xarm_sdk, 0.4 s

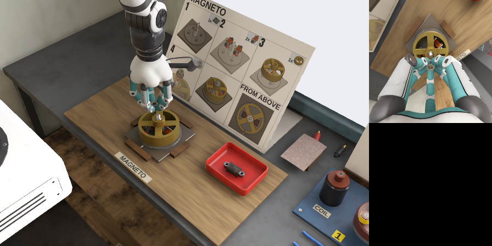R 513 124 133, -1 -1 -100, -98 18 0, 16, tips 0 -16 146, 15 -5 147, 9 13 147, -10 13 146, -16 -5 147. Camera 40 -462 817, 49 50 -71, 70 -71 -1
arm.set_servo_cartesian([513.1, 123.8, 132.6, 179.8, -0.4, -100.2])
arm.set_gripper_position(87)
arm.move_thumb(0.0, -16.0, 146.0)
arm.move_index(14.7, -4.8, 146.9)
arm.move_middle(9.1, 12.8, 146.8)
arm.move_ring(-10.1, 13.1, 146.4)
arm.move_little(-15.6, -5.3, 146.5)

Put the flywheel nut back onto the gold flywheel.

arm.set_servo_cartesian([518.1, 116.6, 123.9, 179.8, -0.5, -100.2])
arm.set_gripper_position(8)
arm.move_thumb(0.0, -11.4, 143.6)
arm.move_index(6.6, -1.7, 142.3)
arm.move_middle(3.5, 6.6, 142.8)
arm.move_ring(-5.3, 7.1, 142.6)
arm.move_little(-8.4, -1.6, 142.5)
